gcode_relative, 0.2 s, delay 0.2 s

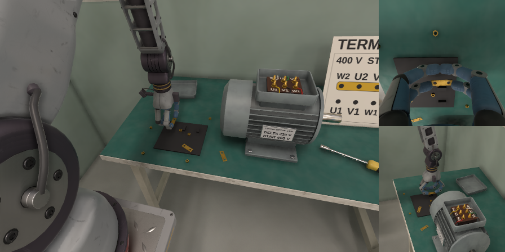R 746 41 36, 0 0 -100, 100 2 0, 0, tips 18 -9 130, 18 3 130, -18 25 130, -18 -26 130. Base. Camera 225 -214 535, 70 23 -68, 25 -96 -7

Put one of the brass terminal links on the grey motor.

G91 G1 X0.1 Y0.0 Z5.5 A0.0 B0.0 C0.0 S0.4
